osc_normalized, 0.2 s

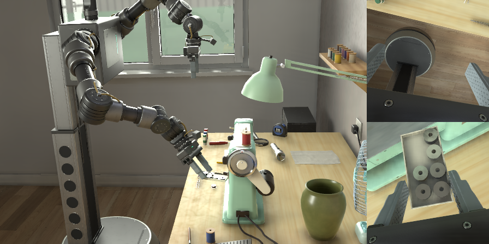R 589 -465 109, 61 -18 -77, -28 -96 0, 55. L 521 -81 413, 0 0 -100, 0 -100 0, 110. Camera 732 -1972 791, -14 94 -30, 99 13 -5

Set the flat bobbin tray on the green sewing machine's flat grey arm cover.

[0.191, -0.003, -0.001, -0.005, 0.003, 0.180, 0.20, 0.000, 0.000, 0.000, 0.000, 0.000, 0.000, -1.00]
